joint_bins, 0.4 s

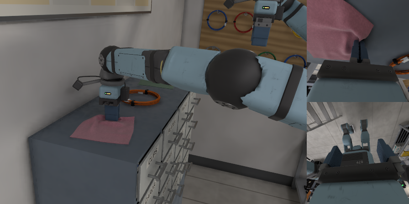R joints 126 33 -89 111 -54 98 -98, 419 -107 1362, 0 0 -100, 0 -100 0, 94. L joints 101 1 -117 40 -62 83 -134, 800 61 1114, 0 2 -100, 19 -98 -2, 2. Torso joints 341. Camera 464 733 1446, 28 -89 -35, -95 -32 6

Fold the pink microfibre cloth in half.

128 128 128 128 128 128 128 255 135 146 141 146 135 118 128 0 128
